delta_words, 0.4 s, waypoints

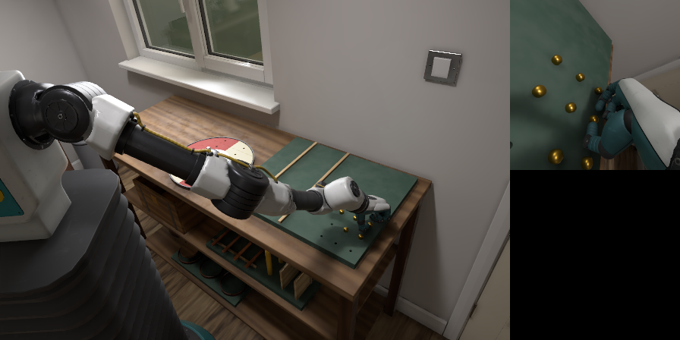R 264 794 722, 17 98 -12, 77 -6 64, 10, tips 18 29 106, 18 65 108, 6 43 74, -10 40 66, -22 39 59. Base. Camera 814, -6 60 79, 99 11 0

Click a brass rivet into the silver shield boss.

R down 2 tipaway 0 close 5t500505500i500495500m500500500r500500500l501500499 B500500500
